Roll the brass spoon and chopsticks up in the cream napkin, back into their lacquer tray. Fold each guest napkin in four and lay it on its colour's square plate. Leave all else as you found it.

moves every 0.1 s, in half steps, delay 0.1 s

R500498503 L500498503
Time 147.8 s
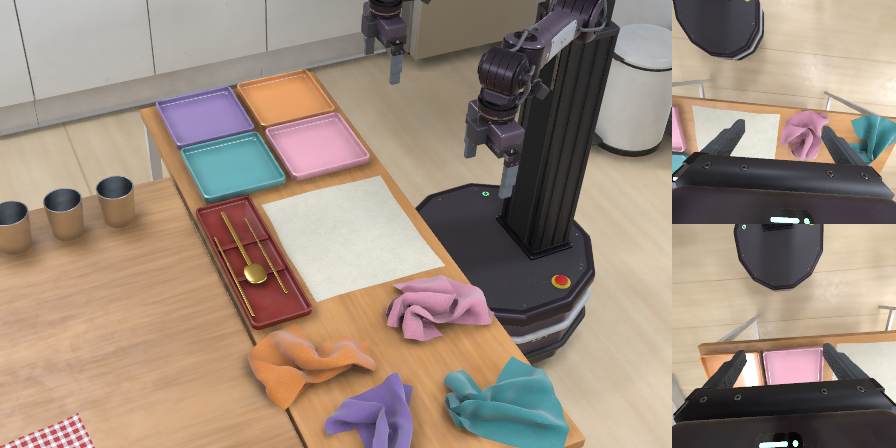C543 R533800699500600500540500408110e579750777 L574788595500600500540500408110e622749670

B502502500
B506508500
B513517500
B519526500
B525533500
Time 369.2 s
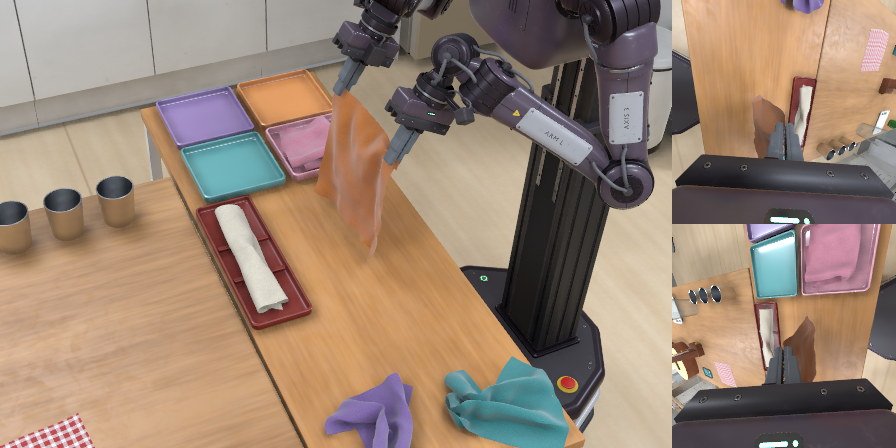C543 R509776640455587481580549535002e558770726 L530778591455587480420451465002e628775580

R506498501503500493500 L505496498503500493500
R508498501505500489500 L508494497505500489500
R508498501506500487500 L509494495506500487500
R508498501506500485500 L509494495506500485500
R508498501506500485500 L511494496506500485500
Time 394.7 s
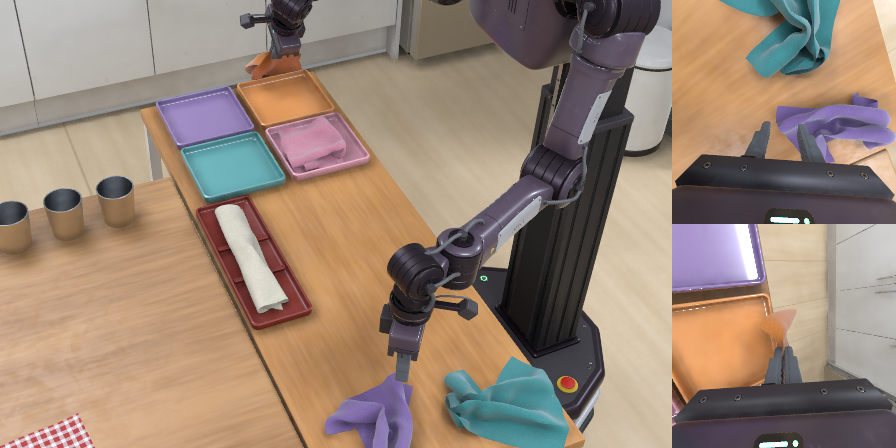C543 R476817736481586546472450582002e568767734 L534825516500600499475499403038e599774579

R516520474505498502500
R515520476506498501500
R513520475504498500500
R511518474504498502500
R511518474505498502500
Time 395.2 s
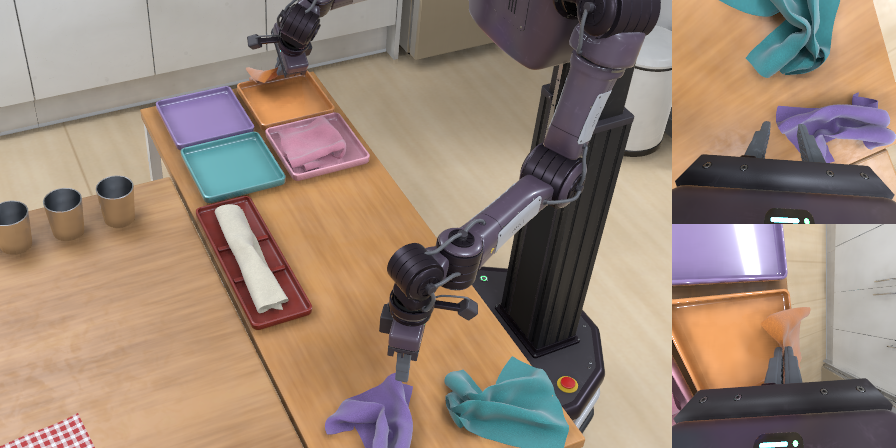C543 R479823729479584550471446579002e567763740 L534825516500600499475499403038e599774579

R514518473506498501500
R515516471504500502500
R513516471504500502500
R512518473504500502500
R511518474504500502500
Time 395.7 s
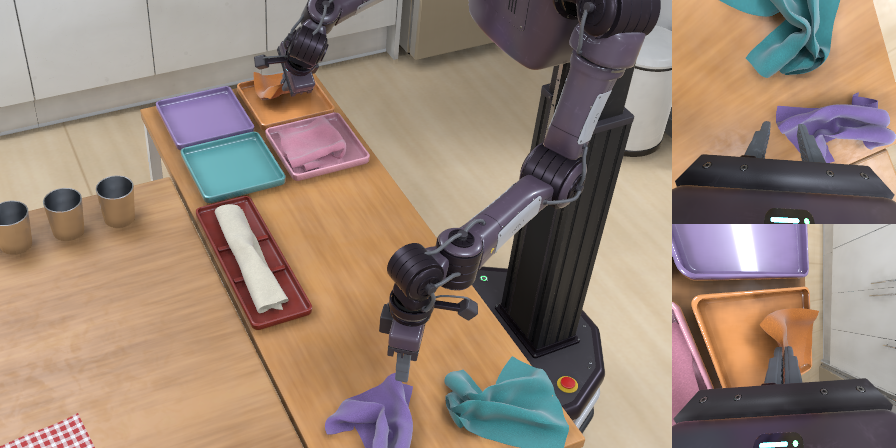C543 R482828721477581554471442576002e562761743 L534825516500600499475499403038e599774579

R512518473504500502500
R512516473504500502500
R511514479504500502500
R508508486
R505502493
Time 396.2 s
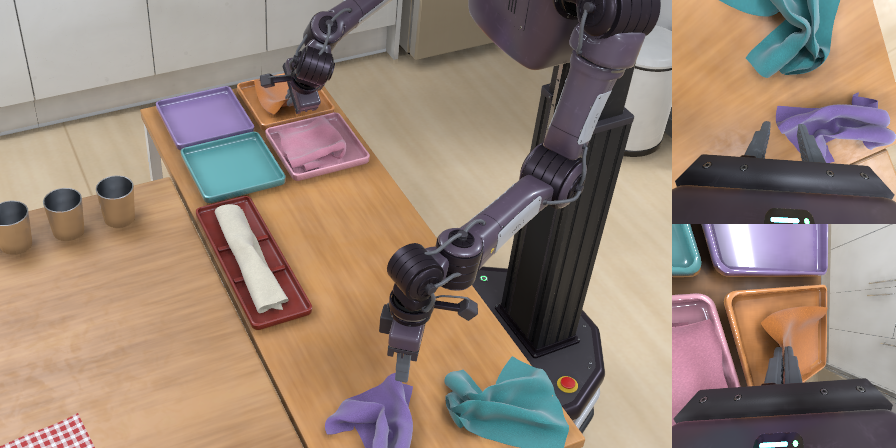C543 R485833715476579557472439574002e557760742 L534825516500600499475499403038e599774579

hold
hold
hold
R502500495503494499500 L504502500
R502502490503490497500 L507504499
R502502490504490495500 L508508497
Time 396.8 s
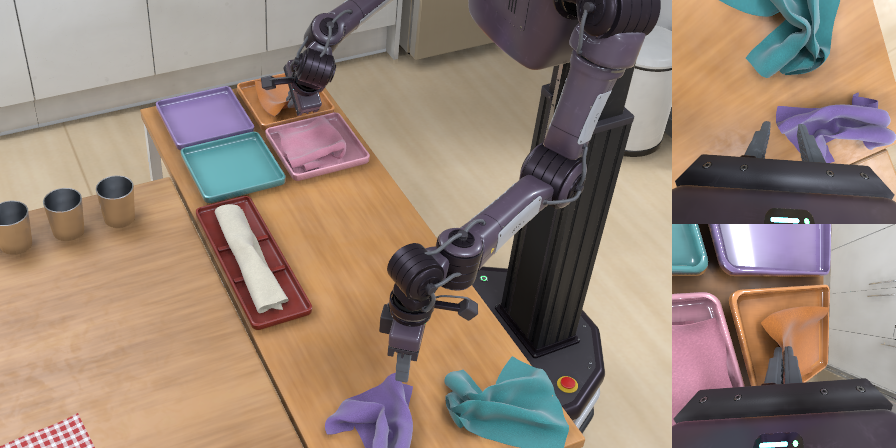C543 R485833714476579557471439573002e556760742 L535825516500600499475499403038e599774580

R501500492502492495520 L508508497
R502498495502494496500 L512510499
R503498499 L513512499
L512512499
R502498501 L512512499
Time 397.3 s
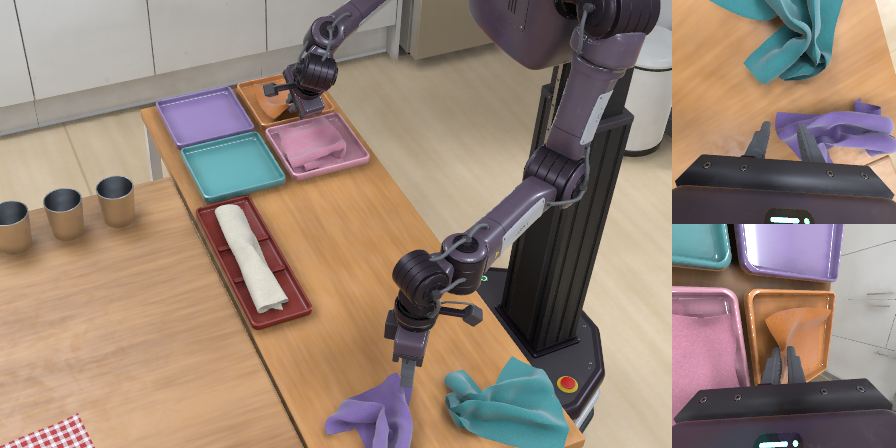C543 R485834712475578557464438570016e554761742 L537828516500600499475499403038e600775580

R503496499 L510514498501500498500
R504494495 L510516498
R507490490 L510516498
R507482484 L510516498
R511470479 L507516499
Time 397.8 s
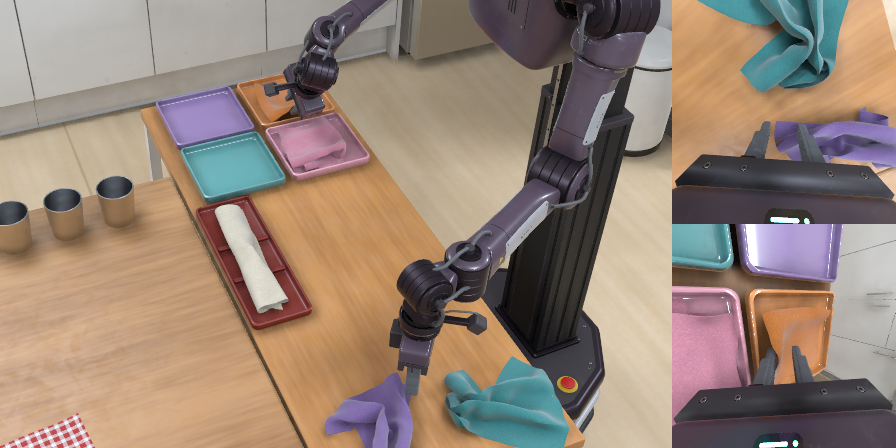C543 R486833711475578557464438570022e555761741 L539832515501600500475500403038e602775579

R512460477498500499500 L504516500
R509454475496500498500 L500514500
R506452476495502498500e526518476 L497514503
R504452480495502498500e526518474 L491508505
R505452483495500498500 L487502505
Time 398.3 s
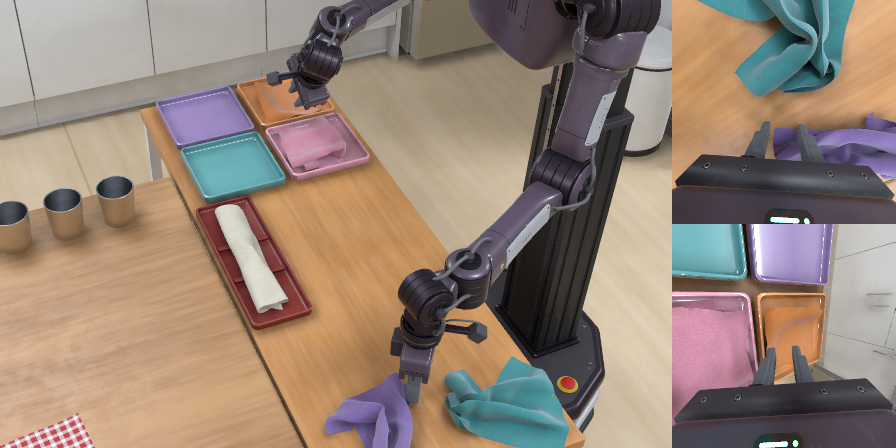C543 R488822704476580554463441572022e562765736 L539837515501600500475500403038e602775578

R505452483495500498500 L487500505
R507454484495500498500 L489500504
R506464487495500498500 L490498502
R503476493496500498500 L492498503
R501488498
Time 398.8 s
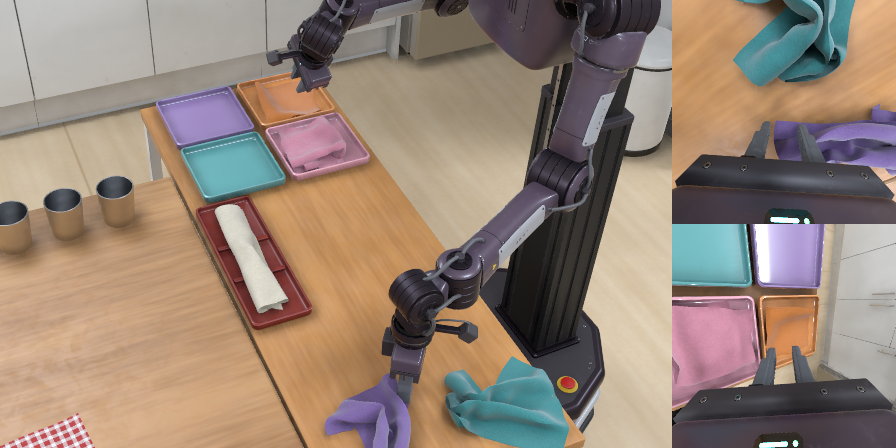C543 R489810700478584550462446575022e569770728 L536838516501600500475500403038e601774577

hold
R502498501
hold
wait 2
L502500501
L503500499
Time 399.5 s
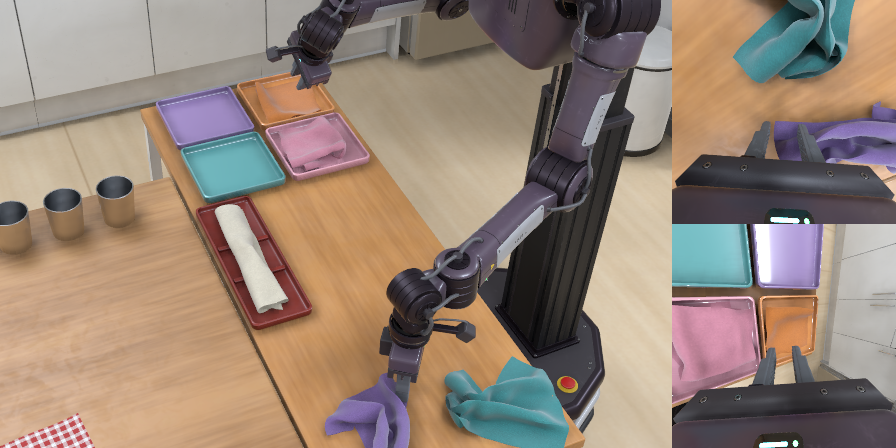C543 R489808699478584549462446575022e569771727 L535838516501600500475500403038e601774577

hold
hold
hold
L500500500
L498502499
L497504501
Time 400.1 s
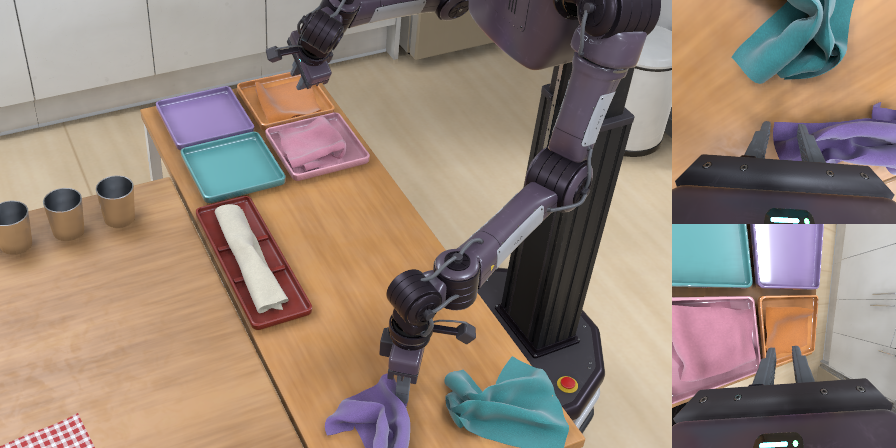C543 R489808699478584549462446575022e569771727 L535838516501600500475500403038e601774577

L500504500
L503504499499500502495
L503504499
L504504500500500500490
hold
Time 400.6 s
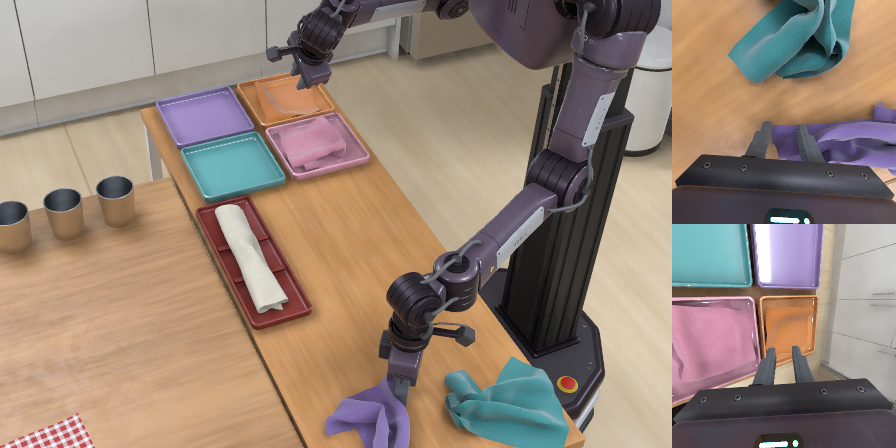C543 R489808699478584549462446575022e569771727 L535839515500600499475499403030e601774577

L504504500500500500495
L507504499
L509504500503500499495
hold
L506504501501500498495
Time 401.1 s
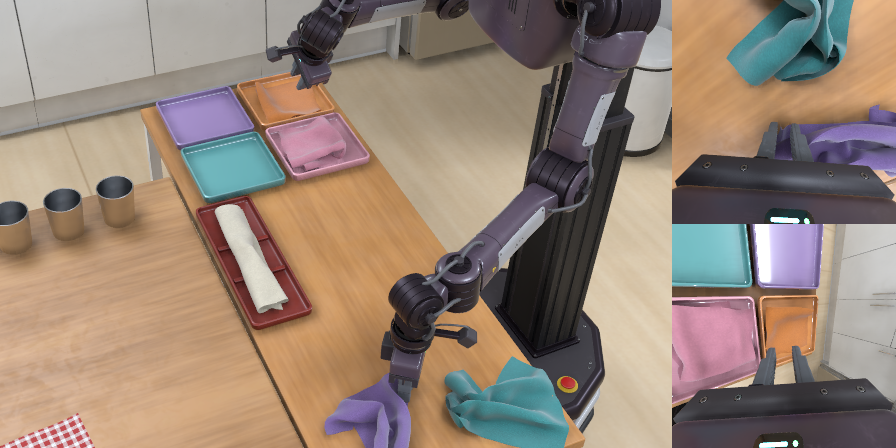C543 R489808699478584549462446575022e569771727 L536839515500600500475500403018e601774576

L506506501
L508506501500500500496
L509504500
L509506500501500498495
hold
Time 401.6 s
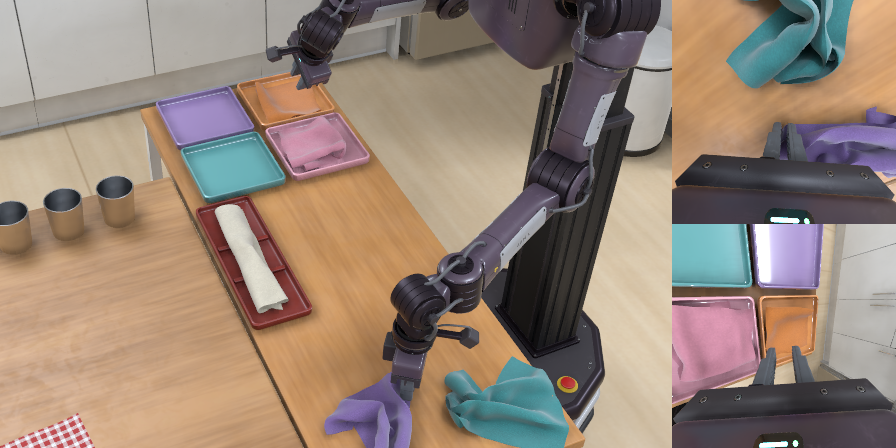C543 R489808699478584549462446575022e569771727 L537839514500600499475499403003e601774577

L506504501
hold
hold
hold
L503490503496502500500
L502474505489506500500
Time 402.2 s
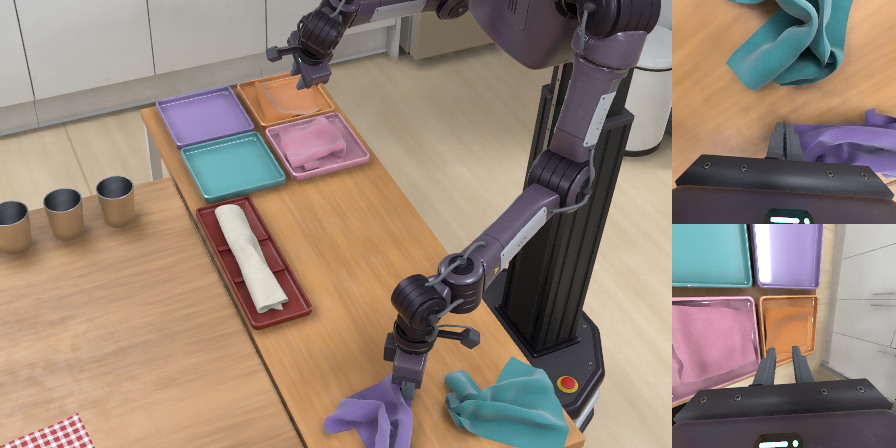C543 R489808699478584549462446575022e569771727 L537839514500600499475499403002e601774576

L500452511485508500500
L497438516483510499500
L494436524482516501500
L490442528482520501500
L489448535484520502500
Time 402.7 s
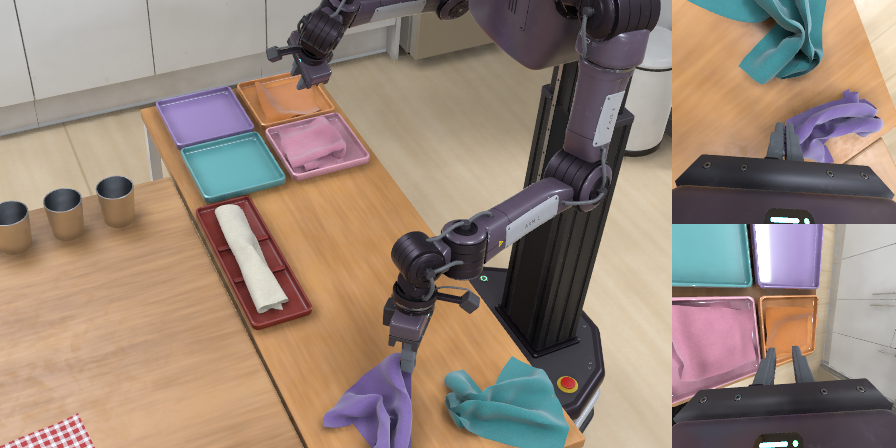C543 R489808699478584549462446575022e569771727 L536825519499599484464484408002e609776579

L488450536484520502500
L489450539485520500500
L489448539485520500500
L491446540486518503500
L489446539487516505500
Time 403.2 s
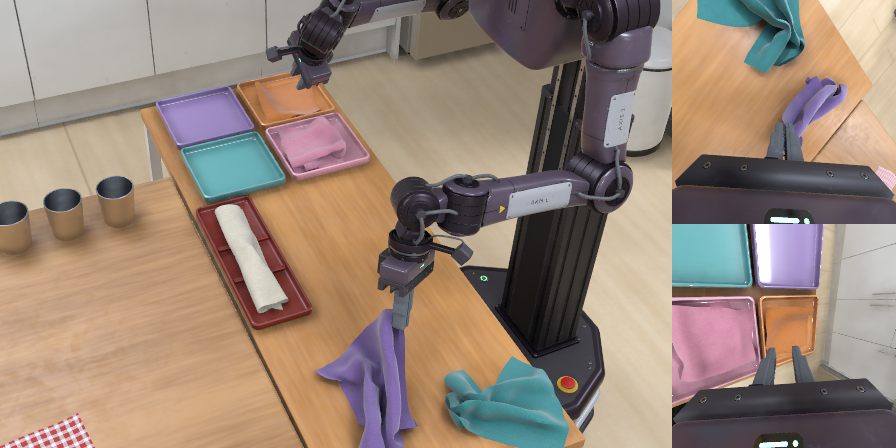C543 R489808699478584549462446575022e569771727 L532811529494595469448471420002e617775577

L489446541489514506500
L489446541489514506500
L489446541489514506500
L489446539488514503500
L489448539488514503500
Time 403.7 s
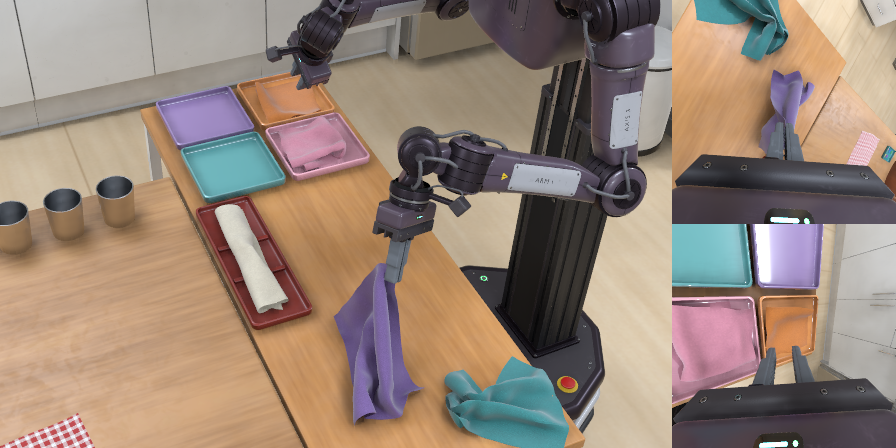C543 R489808699478584549462446575022e569771727 L529796540484590460439459432002e622774574

L491448540489514506500
L490448542490514507500
L490448544490516507500
L489450545493516510500
L488452547499518513500
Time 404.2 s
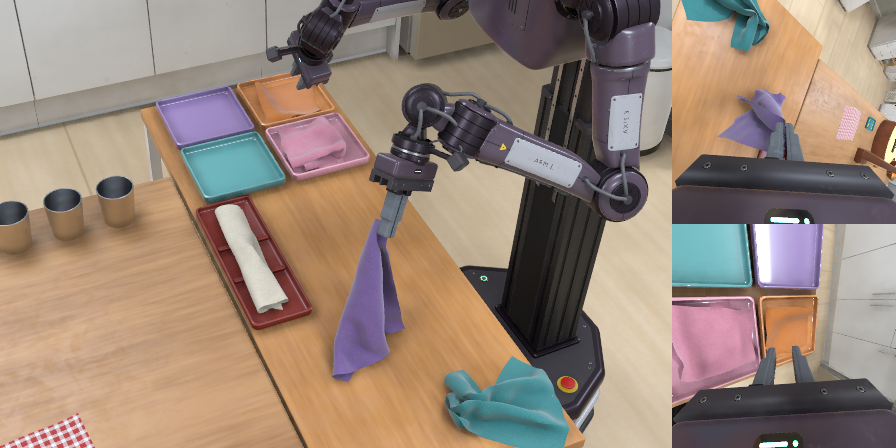C543 R489808699478584549462446575022e569771727 L526782552473584454433449446002e621773569

L487450549500518511500
L486450551500518511500
L485452550499520513500
L484456552501520513500
L482462556503518514500
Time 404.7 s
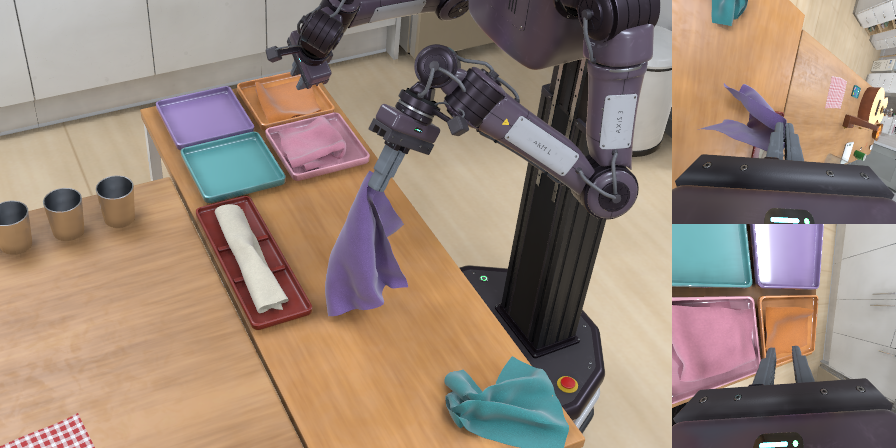C543 R489808699478584549462446575022e569771727 L521769565456580460431441458002e619774573

L481466559505516513500
L475472561505516513500
L474478560506516511500
L479484548505512509500
L486488533503508508500
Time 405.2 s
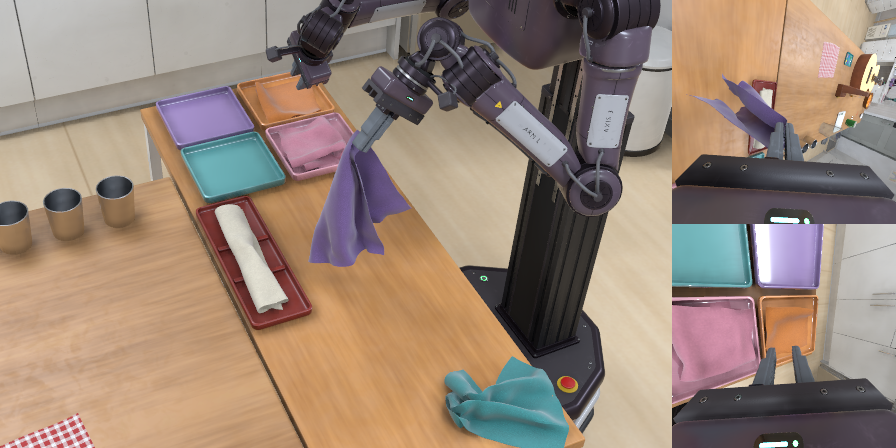C543 R489808699478584549462446575022e569771727 L515761582441576471433435466002e613775575

L495494515
L500498504502502501500
hold
hold
hold
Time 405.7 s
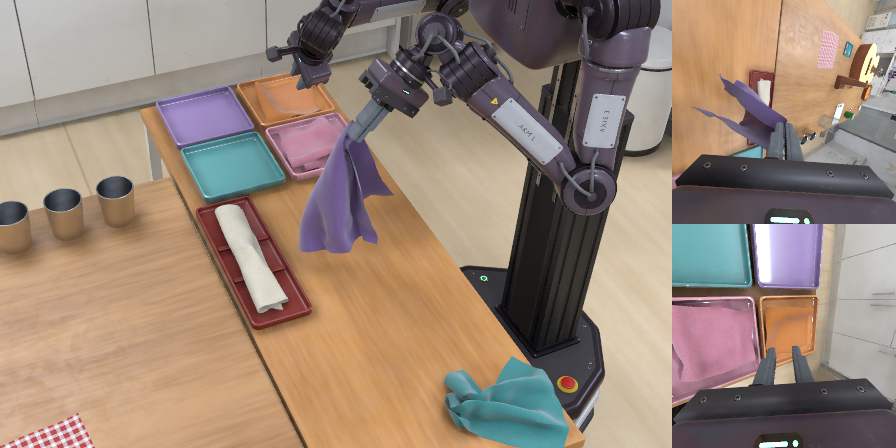C543 R489808699478584549462446575022e569771727 L513760585439575474433433467002e611775576

hold
L503498497
hold
hold
hold
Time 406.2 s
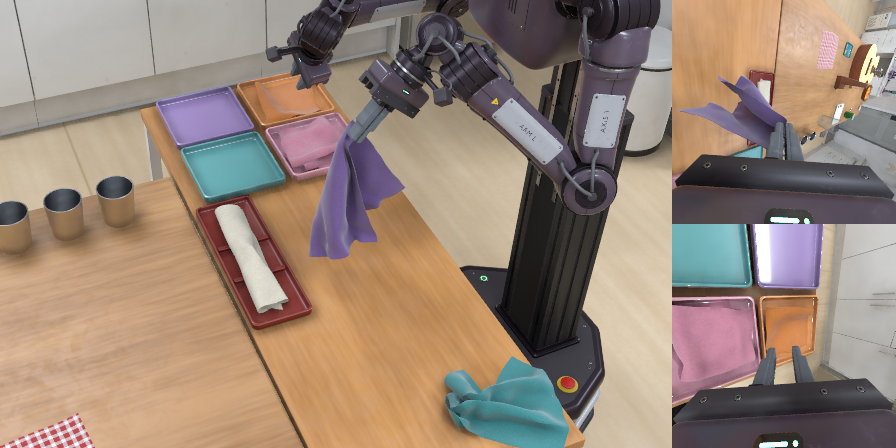C543 R489808699478584549462446575022e569771727 L513760584439575474433433467002e611775576

hold
R503500499499500502500
R502502495496504505500
R500506489490508507500
R499510482486510511500
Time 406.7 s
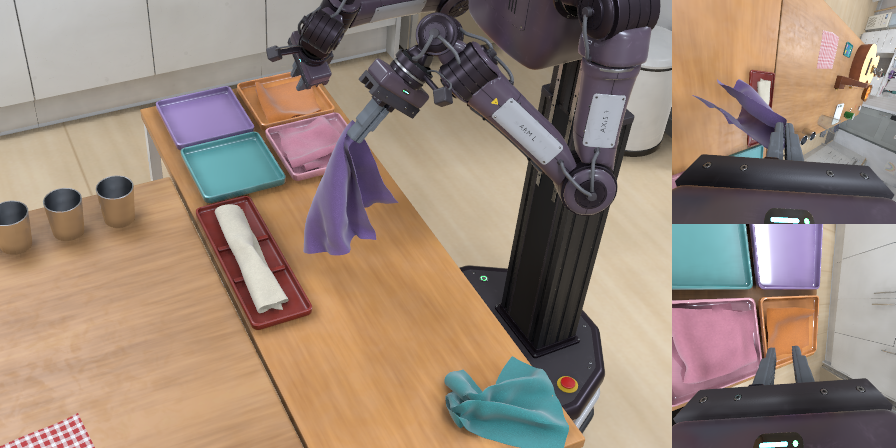C543 R489809698478585548465447577022e569771727 L513760584439575474433433467002e611775576

R499514473483514514500
R499518467477520518500
R499520462471524520500
R500522456466528522500
R501522448460532522500
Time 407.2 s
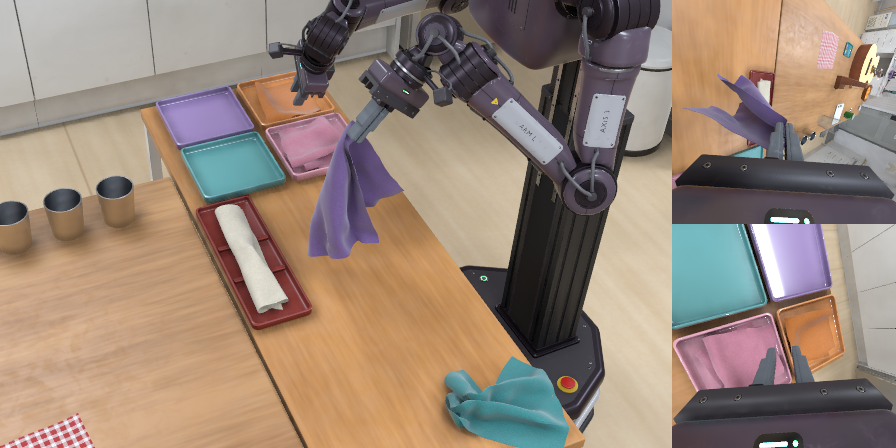C543 R488814690471590533487462592022e570769730 L513760584439575474433433467002e611775576

R503522443456536520500
R505520439452538520500
R507518435446542518500e505488519
R510514432442544514500e505488518
R513510429440546508500e507488518
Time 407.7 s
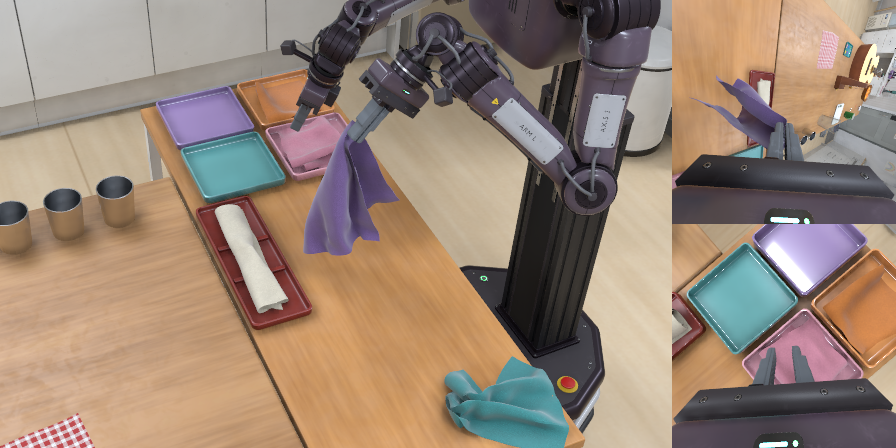C543 R489820673461592504527507596022e571767735 L513760584439575474433433467002e611775576

R517504427437548505500e508486521
R521498426434548502500e507486523
R526494431432546496500e507484523
R527488433430544489500e507484523
R529482439432542486500e505482519
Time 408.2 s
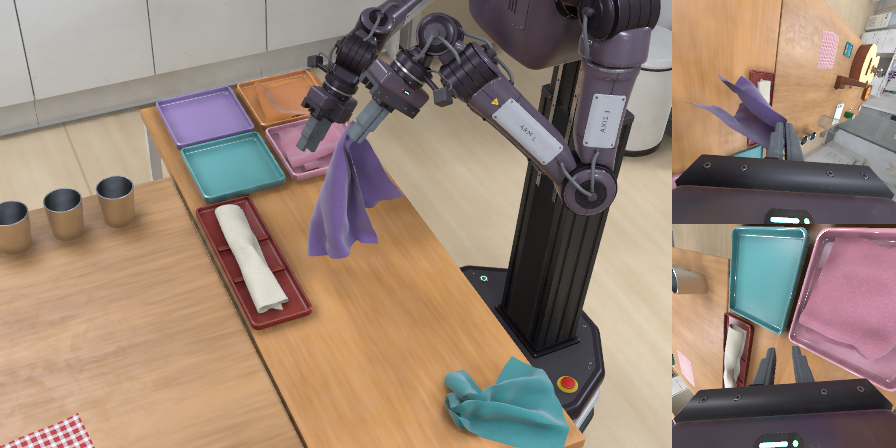C543 R494821654454583468563556554022e573762741 L513760584439575474433433467002e611775576

R531478444434540482500e504482521
R534474447433538477500e504482521
R535472454435534474500e503484519
R535470461440528474500e501484518
R535468465444524473500e500484515
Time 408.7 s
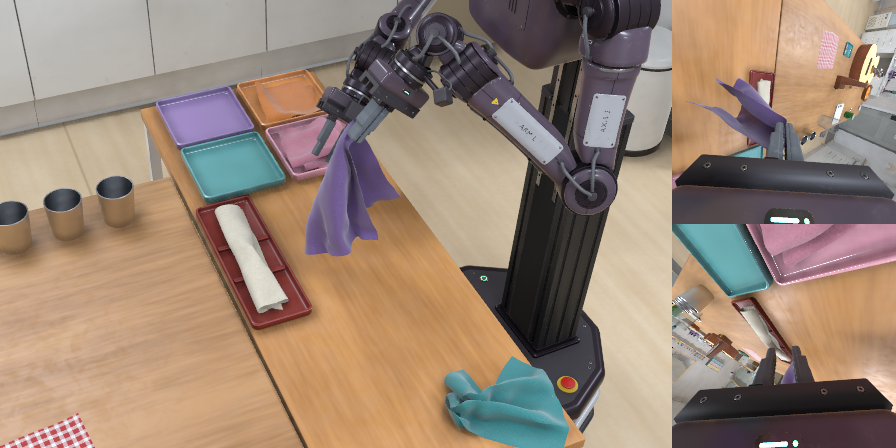C543 R502814639453563438584553490022e575758747 L513760584439575474433433467002e611775576

R533468471448522473500e501486513
R530470476453518473500e499488513
R528472482458514475500e499488513
R525472487464510478500e500490511
R522476490469508480500e500492509
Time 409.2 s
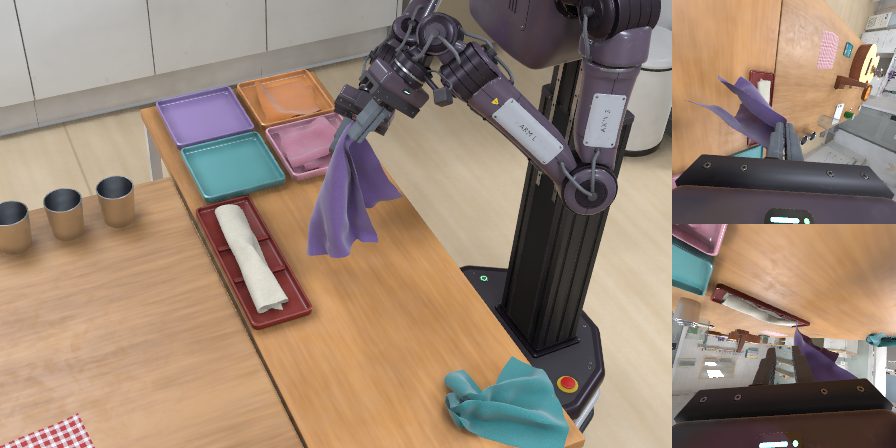C543 R510806632454543423589519457022e575754751 L513760584439575474433433467002e611775576

R518482493476506485500e499494506
R514486493482504490500e498494504
R509490495488502493500
R505494498
hold
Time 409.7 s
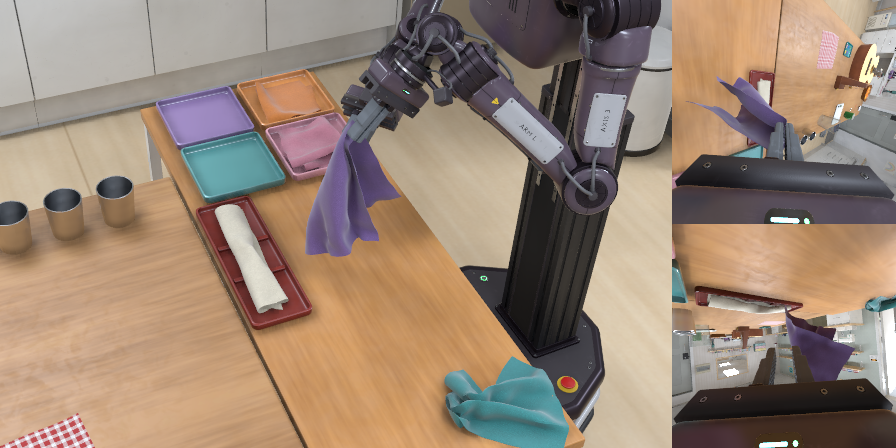C543 R514802631455534418588500452022e575752752 L513760584439575474433433467002e611775576

hold
hold
hold
hold
L497500503503502503500
L491500505508502508500
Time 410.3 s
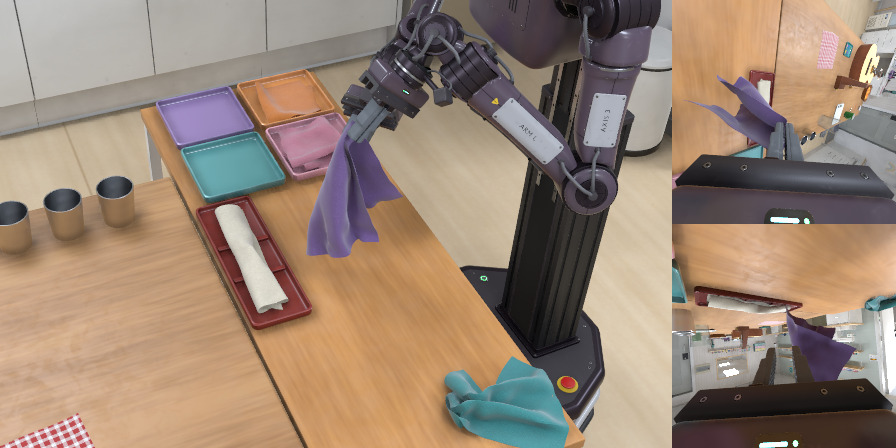C543 R514802631455534418588500452022e575752753 L513760585439574474433433467002e611775576

L488502508513504510500
L484504511516504514500
L481504514516504514500
L479504513516502514500
L480504511517496512500
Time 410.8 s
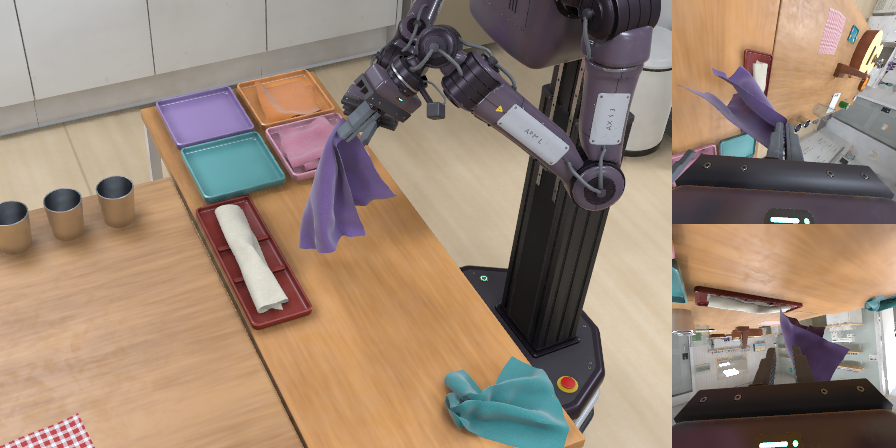C543 R514802631455534418588500452022e575752753 L508761587430570486439432460002e615776580

L483504510516490509500
L484502511515486506500
L484500511515484506500
L482500512516486507500
L482502512516486507500
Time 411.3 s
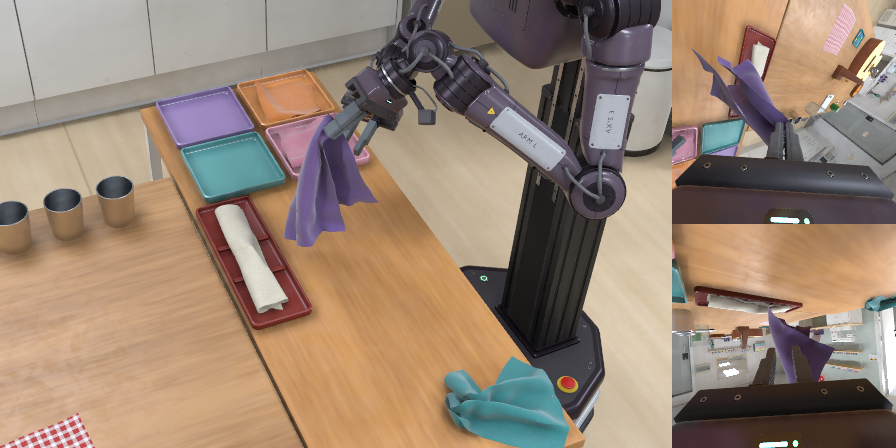C543 R514802631455534418588500452022e575752753 L502762590427567487450434444002e614774572

L483502514516486507500
L484502512515486506500
L486500511511490505500
L492500508507494503500
L498500504505496502500
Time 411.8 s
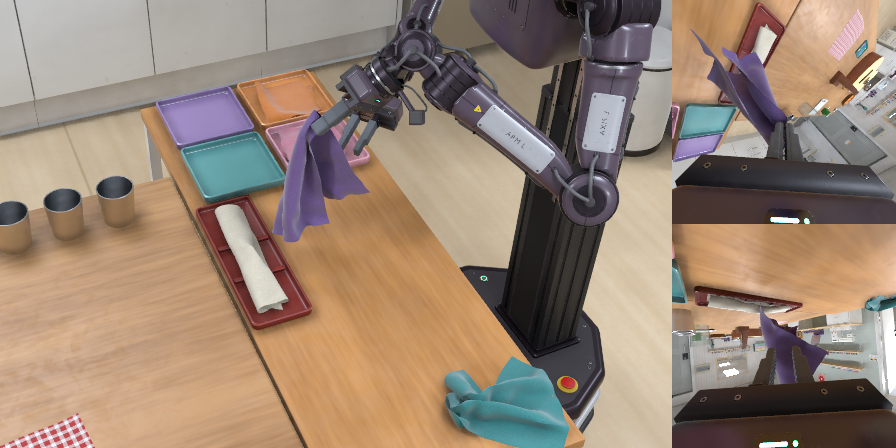C543 R514802631455534418588500452022e575752753 L497763593425565487461440430002e609770562

hold
hold
hold
hold
hold
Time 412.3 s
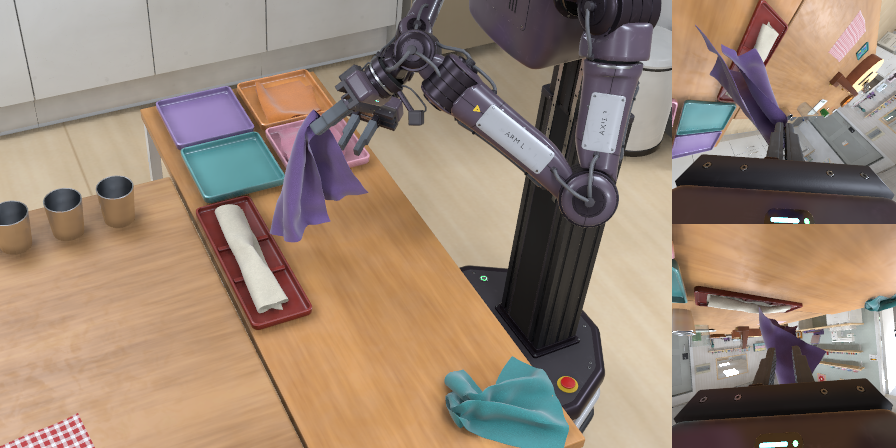C543 R514802631455534418588500452022e575752753 L497763594424564487462441429002e608769561

hold
hold
hold
hold
hold
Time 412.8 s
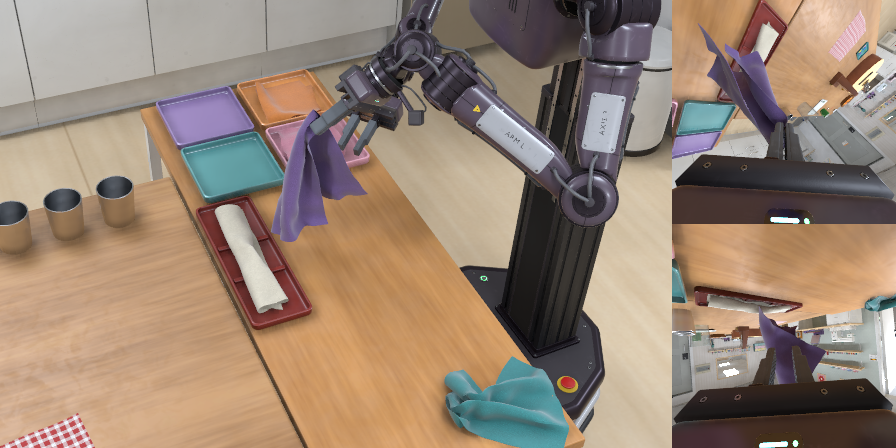C543 R514802631455534418588500452022e575752753 L497763594424564487462441429002e608769561

L502500501501496503500
L502502501505490504500
L502504496508484506500
L502504496511480505500
L502504496511478505500
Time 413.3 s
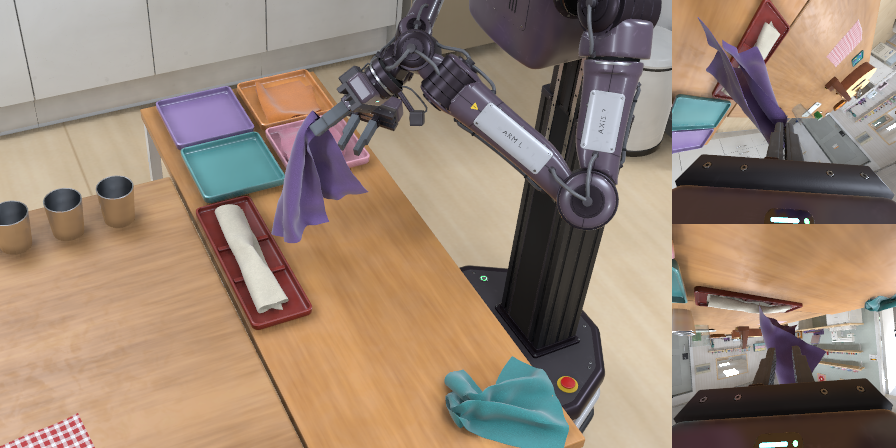C543 R514802631455534418588500452022e575752753 L497764594424562483470443423002e606764553

L503506497510478507500
L503506497510480507500
L502506496509480504500
L502506496502480501500
L502506495493482495500
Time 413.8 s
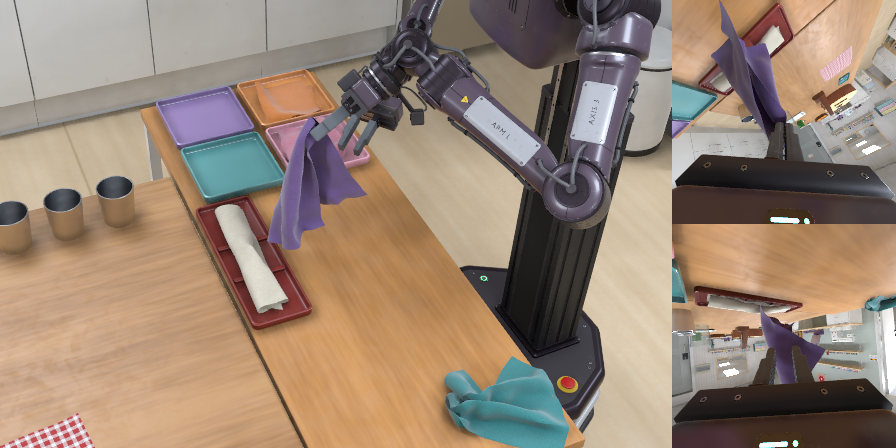C543 R514802631455534418588500452022e575752753 L497765593425561475488449415002e597753541

L504506495489482491500
L505506498487482490500
L503506497487482490500
L504506495487482490500
L504506495487482490500
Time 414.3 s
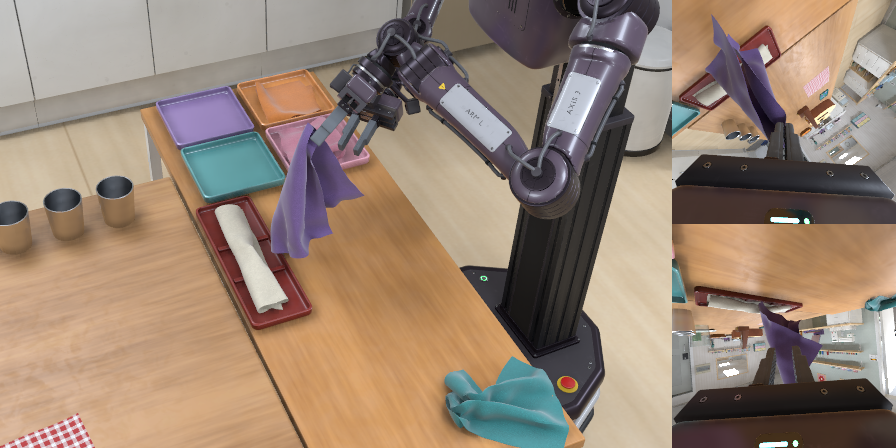C543 R514802631455534418588500452022e575752753 L497768591437562454500441419002e585748543

L502506495487484490500
L502502495490488493500
L503500497493490495500
hold
L504500500498498499500
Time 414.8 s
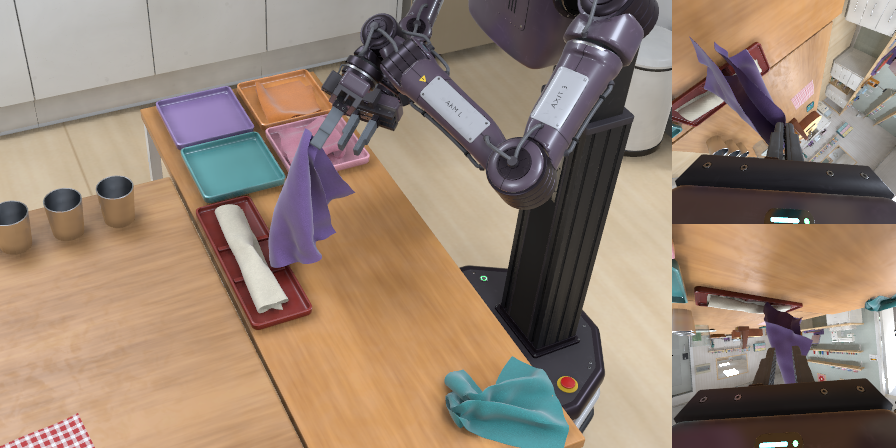C543 R514802631455534418588500452022e575752753 L497769590448562441505433426002e577748548

hold
L503498499
hold
hold
hold
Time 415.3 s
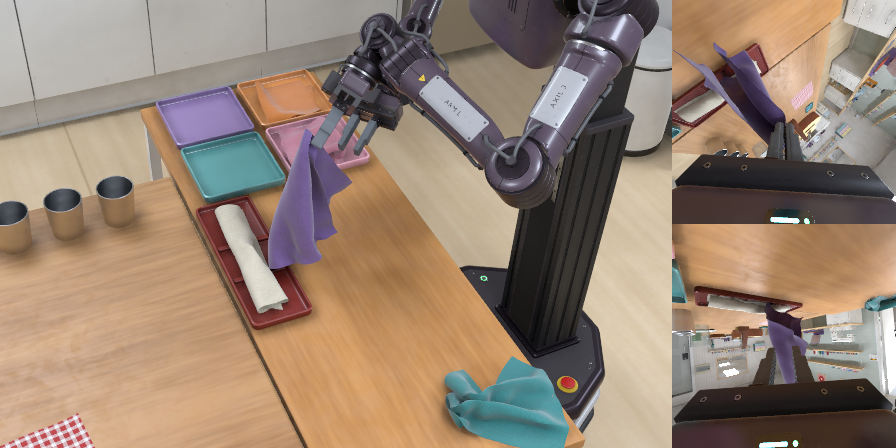C543 R514802631455534418588500452022e575752753 L498769590448562441505433426002e576748548

hold
hold
hold
hold
hold
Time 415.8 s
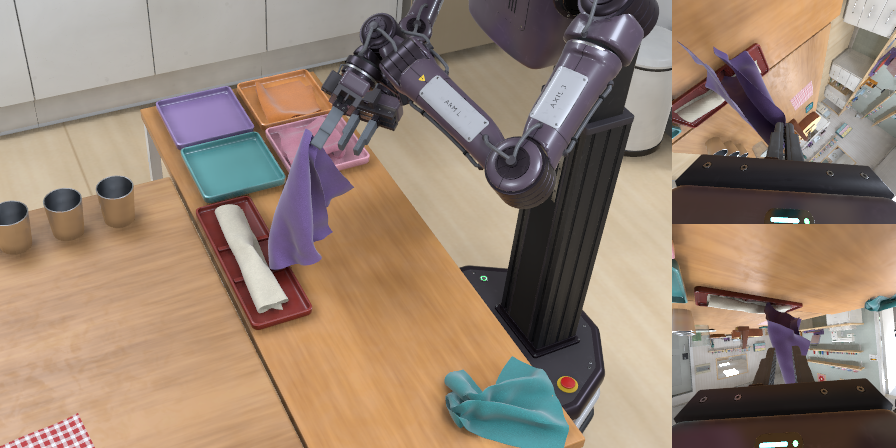C543 R514802631455534418588500452022e575752753 L498769590448562441505433426002e576748548

hold
hold
hold
hold
hold
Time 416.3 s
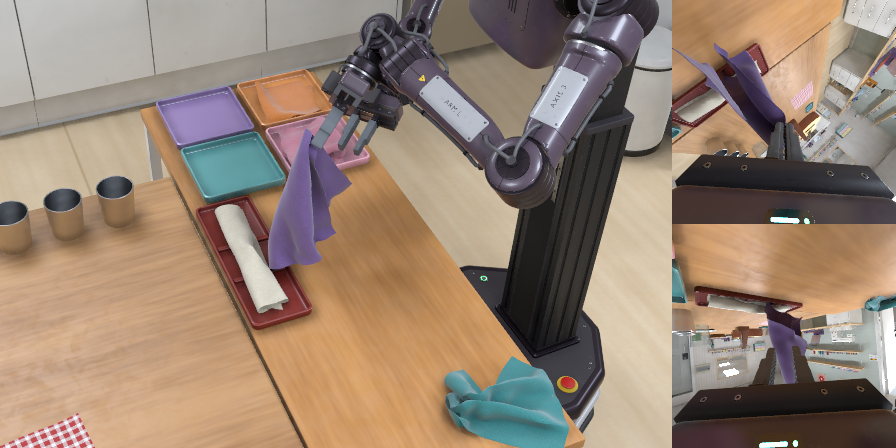C543 R514802631455534418588500452022e575752753 L498769590448562441505433426002e576748548

hold
hold
hold
hold
hold
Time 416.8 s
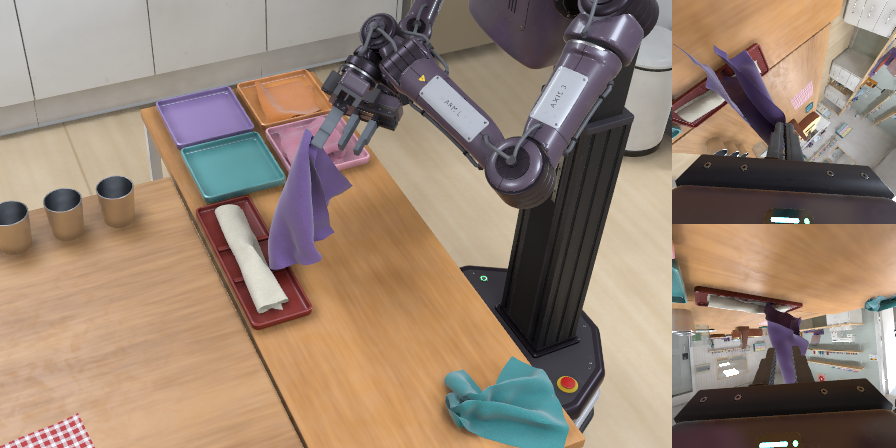C543 R514802631455534418588500452022e575752753 L498769590448562441505433426002e576748548

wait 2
R503498499500500500504
R504496491501506498500
R506494481503512497500
R510494472506516496500
R509494465507520494500
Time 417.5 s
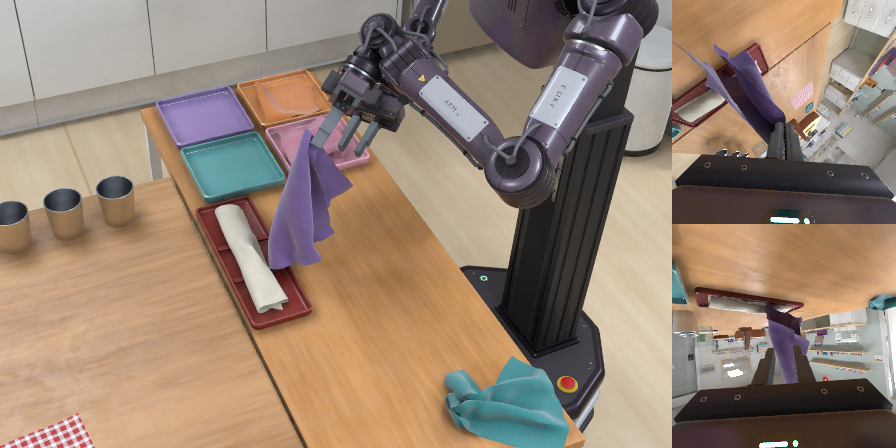C543 R514802629452536420586499448026e578754750 L498769590448562441505433426002e576748548

R508492462507522494500
R509492460507524494504
R511492461507524494500
R512492462510522493503
R509494465510522493500
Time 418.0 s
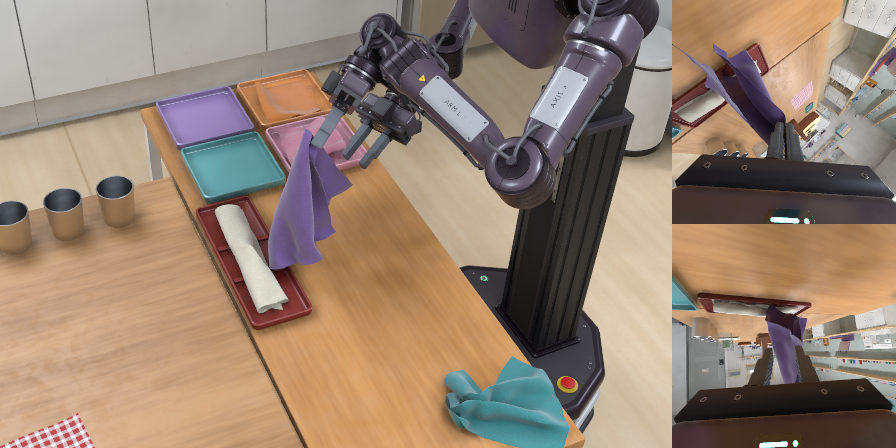C543 R516800619439543434573499432030e590764734 L498769590448562441505433426002e576748548

R504498467507522494500
R497504468504516495500
R488512468503510497500
R480516471
R475518476
